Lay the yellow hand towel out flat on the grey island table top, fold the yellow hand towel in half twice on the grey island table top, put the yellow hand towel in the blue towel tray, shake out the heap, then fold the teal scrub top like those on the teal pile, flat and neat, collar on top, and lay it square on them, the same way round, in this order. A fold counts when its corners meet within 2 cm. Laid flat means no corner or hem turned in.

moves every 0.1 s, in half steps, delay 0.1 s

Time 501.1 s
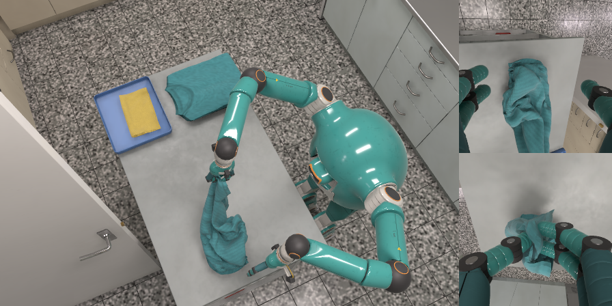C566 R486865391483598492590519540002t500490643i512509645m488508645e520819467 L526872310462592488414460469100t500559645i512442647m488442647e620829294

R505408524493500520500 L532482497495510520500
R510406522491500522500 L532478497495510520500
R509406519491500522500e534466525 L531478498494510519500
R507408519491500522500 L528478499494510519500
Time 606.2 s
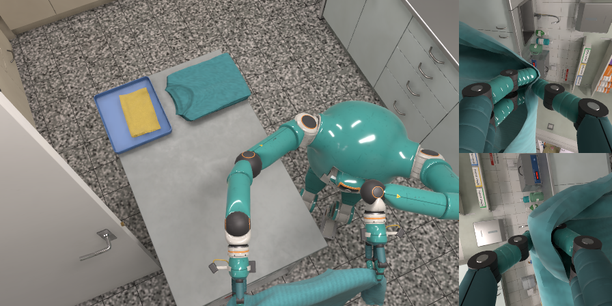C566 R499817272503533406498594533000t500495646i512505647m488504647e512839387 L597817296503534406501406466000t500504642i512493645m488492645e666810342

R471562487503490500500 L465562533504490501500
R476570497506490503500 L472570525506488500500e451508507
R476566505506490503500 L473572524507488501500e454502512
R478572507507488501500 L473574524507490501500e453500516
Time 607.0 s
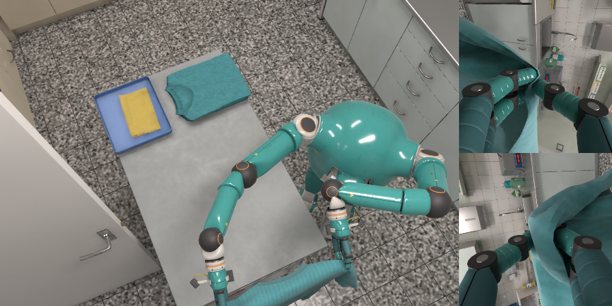C566 R490845271517540410492592539000t500495646i512505647m488504647e508851386 L584845308517541410508409460000t500504642i512493645m488492645e647813346

R479572508507488501500 L470570527507490501500e447518520
R481574509507488501500 L472572525507490501500e446520521
R485568513504492501500 L477568525506492503500
R488570519506494503500 L484570523506494503500e463526505
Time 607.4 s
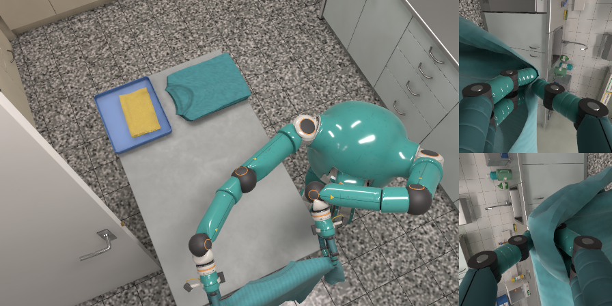C566 R485863272525545414487589543000t500495646i512505647m488504647e507859384 L577863314525545414512411456000t500504642i512493645m488492645e633818351

R488570522506496503500 L487570523507496501500e468524506
R491570522504496501500 L490570523507496501500e468516517
R490576523507496501500 L493572523506496503500
R488572525507494501500 L491570522506496503500
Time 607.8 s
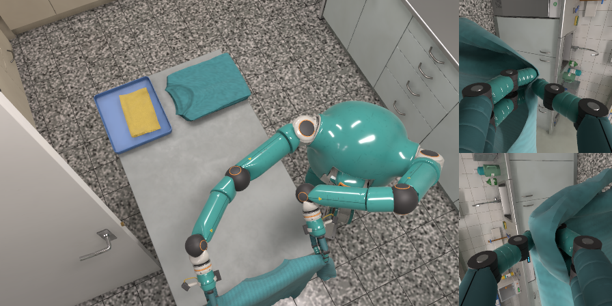C566 R482879277526549417485587547000t500495646i512505647m488504647e501869390 L575879319527549417515413453000t500504642i512493645m488492645e626823353

R491570525504494501500 L491570522506496503500e469534502
R493568523504496501500 L491566522506496503500
R495540514 L494540516504496501500
R497510506501498501500 L499512507
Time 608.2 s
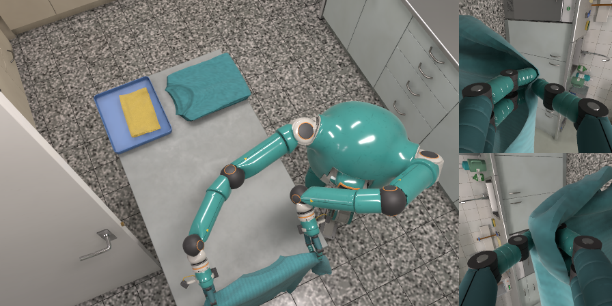C566 R480894282528552420482585549000t500495646i512505647m488504647e497875395 L573893323529553420518415450000t500504642i512493645m488492645e621829353

hold
hold
hold
R500500500
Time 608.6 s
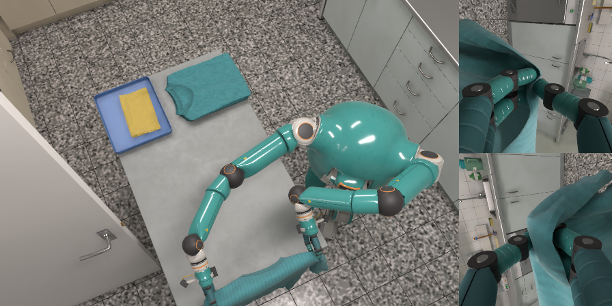C566 R480894282529553420481585550000t500495646i512505647m488504647e498875394 L573894324529553421519415450000t500504642i512493645m488492645e621829353

hold
hold
hold
hold
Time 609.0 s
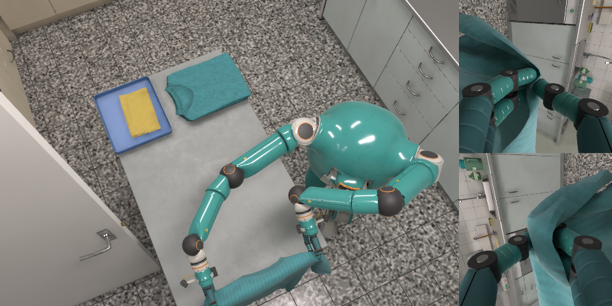C566 R481894282529553420481585550000t500495646i512505647m488504647e498875394 L573894324529553421518416450000t500504642i512493645m488492645e621829353

hold
hold
hold
B499499500
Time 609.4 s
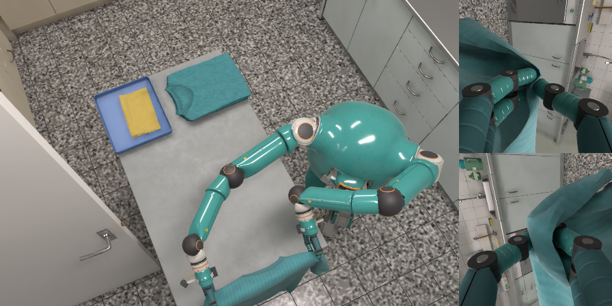C566 R480894282529553420481585550000t500495646i512505647m488504647e498875394 L573894324529553421518415450000t500504642i512493645m488492645e621829353

B497496500
B493493500
B489489500
B485485500
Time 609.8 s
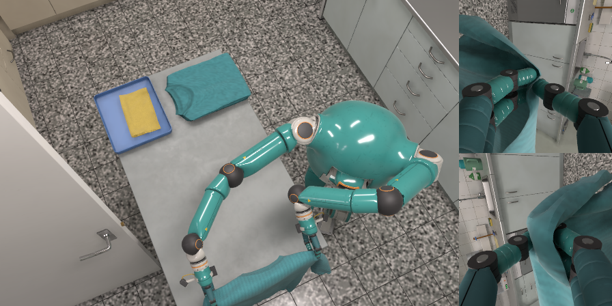C566 R479894284529553420481585550000t500495646i512505647m488504647e496875398 L572894326529554421518416450000t500504642i512493645m488492645e619829356

B482482500
B479479500
B477476500
B474473500
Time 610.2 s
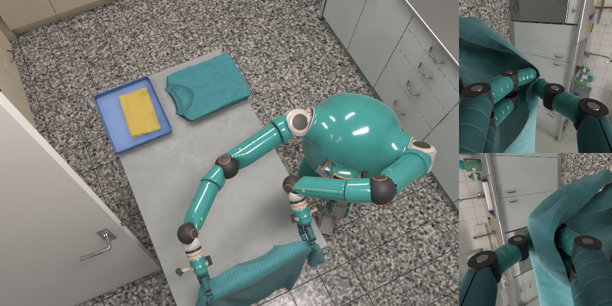C566 R475894295529553420481585550000t500495646i512505647m488504647e491875409 L567894337529554421518416450000t500504642i512493645m488492645e614829367

R499500501 B471470500
B469467500
B467466500
B465464501
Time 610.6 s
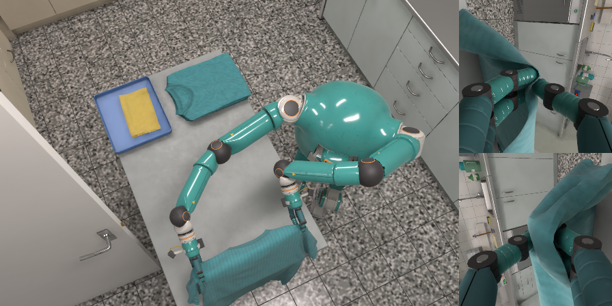C566 R467894312529553420481585550000t500495646i512505647m488504647e483875426 L559894353529553421518416450000t500504642i512493645m488492645e606829385

B464463501
B463462500
B463462500
B462461500
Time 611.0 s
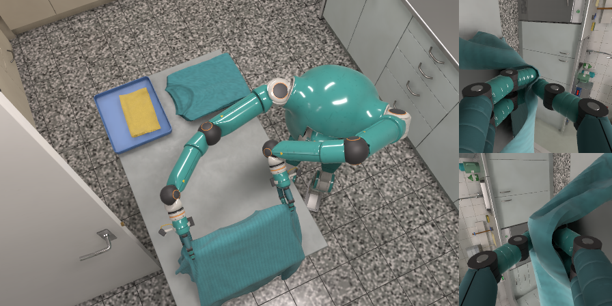C566 R457894332529553420481585550000t500495646i512505647m488504647e473875447 L550894374530553421518415450000t500504642i512493645m488492645e596829405

B462461500
B462461500
B463462500
B465463500
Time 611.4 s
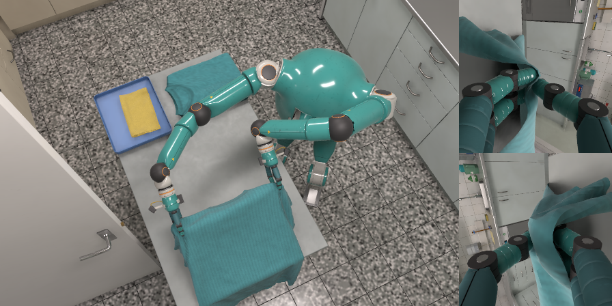C566 R448894353529553420481585550000t500495646i512505647m488504647e463875468 L540894395530553421519415450000t500504642i512493645m488492645e586829427

B466465501
B467466501
B469468500
B472471500
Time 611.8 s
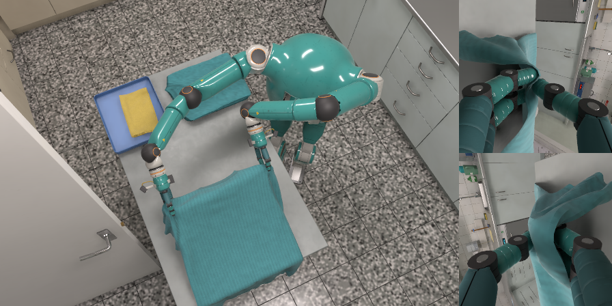C566 R439894372529553420481585550000t500495646i512505647m488504647e455875486 L531894414530553421519415450000t500504642i512493645m488492645e578829445

B475474500
B477476500
B480479500
B483483500
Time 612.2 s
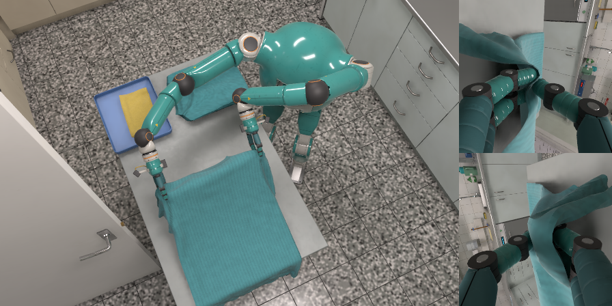C566 R432894386529553420481585550000t500495646i512505647m488504647e448875499 L525894428530553421519415450000t500504642i512493645m488492645e572829458

B486486500
B490490500
B494493500
hold
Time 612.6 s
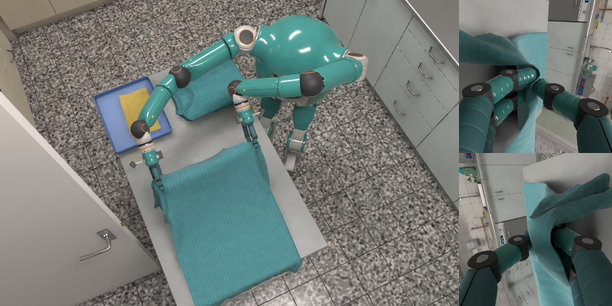C566 R429894393529553420481585549000t500495646i512505647m488504647e446875505 L521893435530553421519415450000t500504642i512493645m488492645e569829464

hold
hold
hold
hold
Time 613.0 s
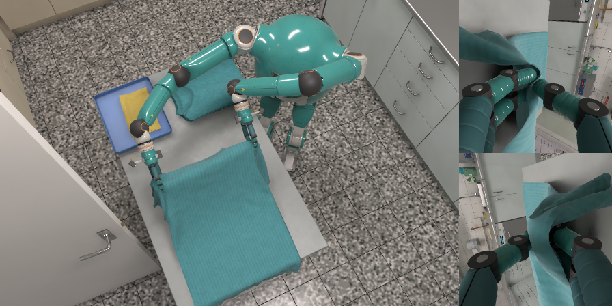C566 R429894393529553420481585550000t500495646i512505647m488504647e446875505 L521894435530554421519416450000t500504642i512493645m488492645e569829464

hold
hold
hold
hold
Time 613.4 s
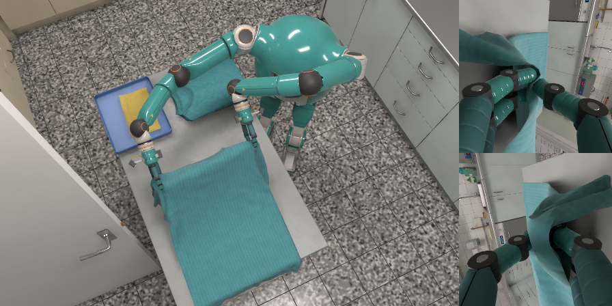C566 R429894393529553420481585550000t500495646i512505647m488504647e446875505 L521894435530553421519415450000t500504642i512493645m488492645e569829464

hold
hold
hold
hold
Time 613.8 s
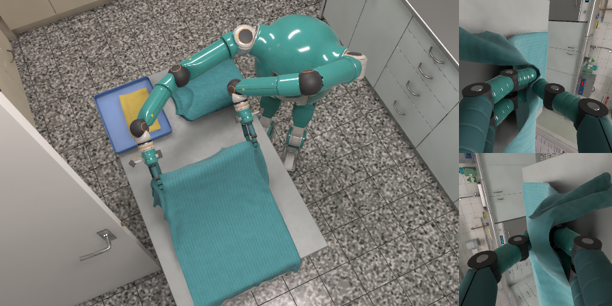C566 R429894393529553420481585550000t500495646i512505647m488504647e446875505 L521894435530553421519415450000t500504642i512493645m488492645e569829464

hold
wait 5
R496512507501500501500 L496510510501500501500
R492522515504498501500 L492522517504500501500
R490528520 L490528523504498501500
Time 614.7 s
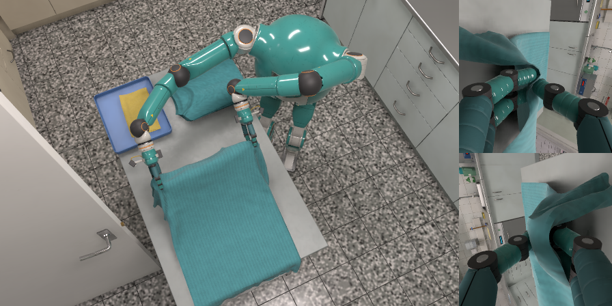C566 R428896395529554421481584551000t500495646i512505647m488504647e445876506 L520896437529555422519416449000t500504642i512493645m488492645e568831465

R493528520504500501500 L490526523503498503500
R493528520504500501500 L491526522503500503500
R495526520504498501500 L491526522504500501500
R500526521504498501500 L487526520504500501500
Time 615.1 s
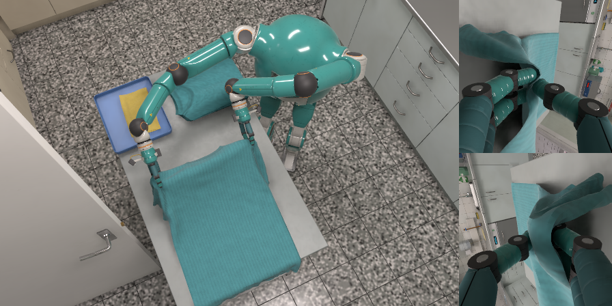C566 R426902399529557423480582553000t500495646i512505647m488504647e443878510 L518902442529557423520418447000t500504642i512493645m488492645e564834466

R502528521504500501500 L481526518504500501500
R504526522504500501500 L478526515504500501500
R507526522504500501500 L478528512504500501500
R504526522504500501500 L479528514506500503500
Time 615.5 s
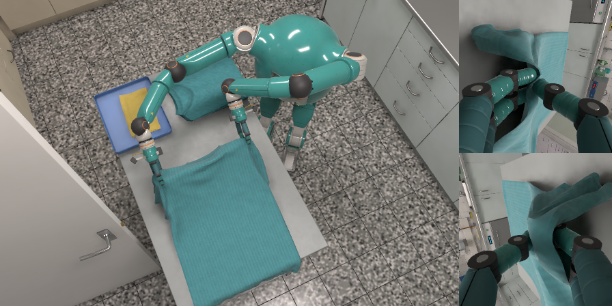C566 R427908403529559425479581555000t500495646i512505647m488504647e441880515 L515907445529559425521420444000t500504642i512493645m488492645e561838467

R504524522504498501500 L481526512
R502514515 L488516508
hold
hold
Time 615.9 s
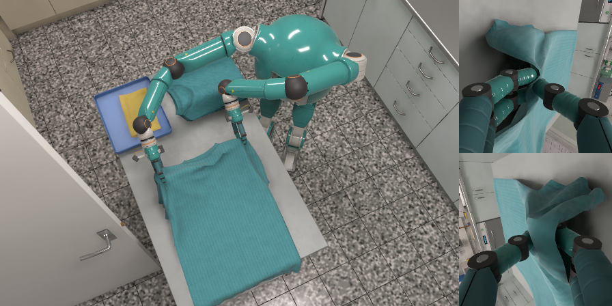C566 R428912407529561426478579557000t500495646i512505647m488504647e439881519 L511911447529561426522421443000t500504642i512493645m488492645e558843469

R501500499501500501500
hold
hold
hold
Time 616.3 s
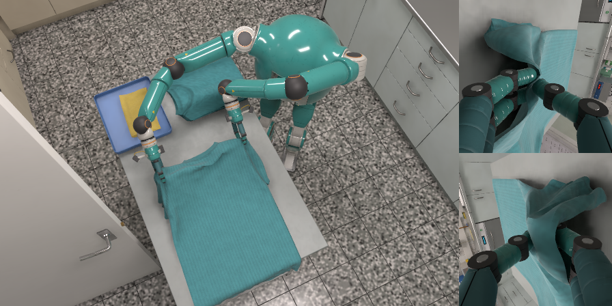C566 R428912407528562426478579557000t500495646i512505647m488504647e439881519 L511911447529561426522421443000t500504642i512493645m488492645e558843469

hold
hold
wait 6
R500502503 L499502501501500501500
R499512510 L495512506
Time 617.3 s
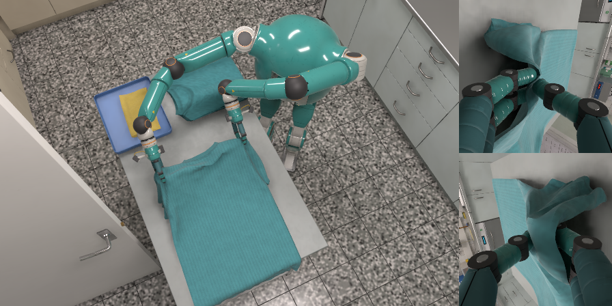C566 R428912407528562427478579557000t500495646i512505647m488504647e439881519 L511911447528562427522421442000t500504642i512493645m488492645e558843468

R499522516503500500500 L488522511504500501500e489514509
R498526520504500501500 L484528512504500501500
R498526520504500501500 L484530512504500501500
R500530521506500503500 L485532513506500503500
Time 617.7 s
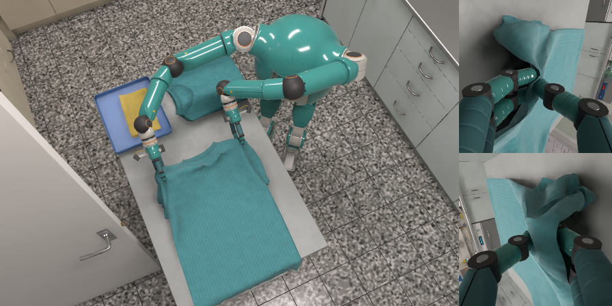C566 R428917411528564428477577559000t500495646i512505647m488504647e438882523 L508917449528564428523423440000t500504642i512493645m488492645e556847470

R501528520 L485528513
R501528520504500501500 L484528512503502503500
R499528518504500501500 L485526511504502501500
R501516511 L492516506504500501500
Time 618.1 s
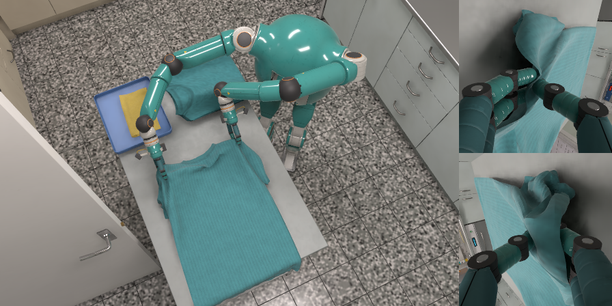C566 R428923415527566430476575562000t500495646i512505647m488504647e436884527 L505923452527567430524425438000t500504642i512493645m488492645e553852472

L497506503
hold
hold
hold
